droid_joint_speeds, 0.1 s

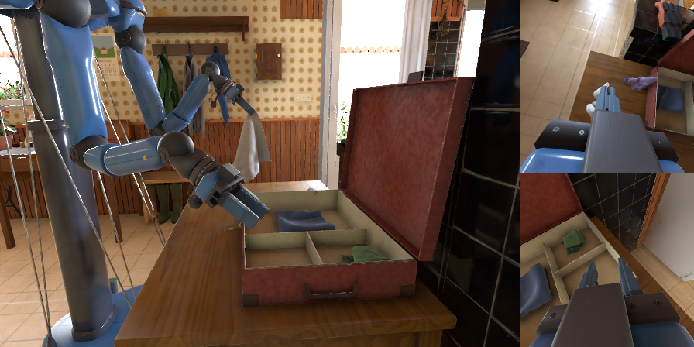R joints 33 -3 105 9 -47 -10, 524 -478 165, 74 -35 -57, -43 -90 0, 40. L joints -5 7 136 -7 -98 6, 538 200 347, 71 6 -71, 8 -100 0, 2. Torso joints 705. Base. Camera 505 -1019 388, 5 97 -24, 100 -6 -2

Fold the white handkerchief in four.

[0.00, 0.00, 0.00, 0.00, 0.00, 0.00, 0.58, 0.00, 0.00, 0.00, 0.00, 0.00, 0.00, 1.00, 0.000, 0.000, 0.000, 0.00]
